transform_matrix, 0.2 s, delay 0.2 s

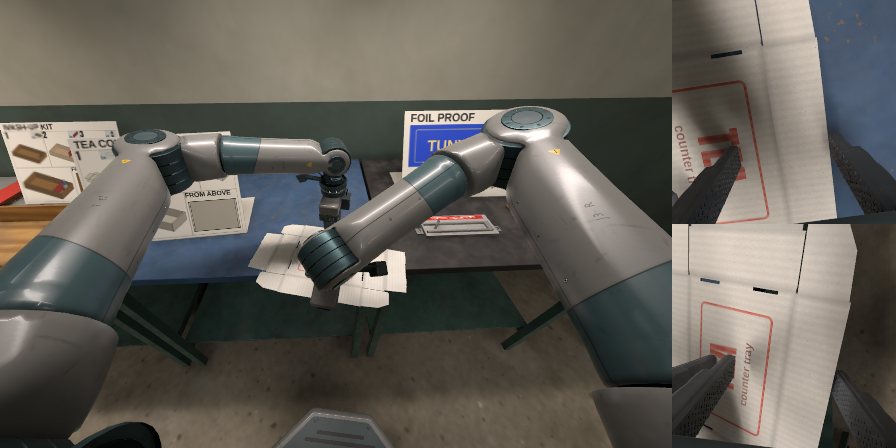R 447 51 20, 43 5 -90, -90 9 -42, 100. L 606 61 13, -2 0 -100, 100 -9 -2, 91. Base. Head 6 43. Camera 138 9 510, 73 7 -69, 10 -100 0
right matrix: -0.060 -0.901 0.430 0.447 -0.995 0.090 0.050 0.051 -0.083 -0.425 -0.902 0.020; gripper: 0.100
left matrix: 0.090 0.996 -0.019 0.606 0.996 -0.090 0.003 0.061 0.001 -0.019 -1.000 0.013; gripper: 0.091
base: 0.000 0.000 0.000
head: 0.097 0.750

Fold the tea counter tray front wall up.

right matrix: -0.060 -0.901 0.430 0.450 -0.995 0.090 0.050 0.050 -0.084 -0.425 -0.901 0.022
left matrix: 0.091 0.996 -0.020 0.604 0.996 -0.091 0.002 0.062 0.001 -0.020 -1.000 0.007; gripper: 0.090
